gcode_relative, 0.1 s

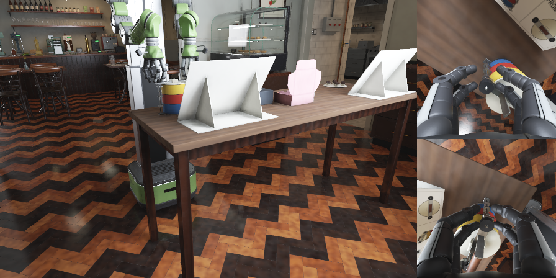R 584 -184 992, 0 0 -100, -93 -38 0, 18, tips 18 -18 146, 18 17 146, -18 20 146, -18 -21 146. L 589 0 991, 0 0 -100, 60 -80 0, 34, tips 18 25 147, 18 -25 146, -18 -25 147, -18 25 146. Base. Camera 1823 -597 1160, -82 46 -34, 49 87 -2

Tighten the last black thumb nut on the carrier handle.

T1 G91 G1 X-2.7 Y-0.5 Z0.1 A0.0 B0.1 C-8.6 S0.0
T1 M100 (thumb) 0.0 3.9 -2.1
T1 M100 (index) 0.0 -5.7 -3.1
T1 M100 (middle) 0.0 -5.5 -3.2
T1 M100 (ring) 0.0 6.0 -3.3
T2 G91 G1 X0.0 Y0.0 Z0.0 A0.0 B0.0 C0.0 S34.3
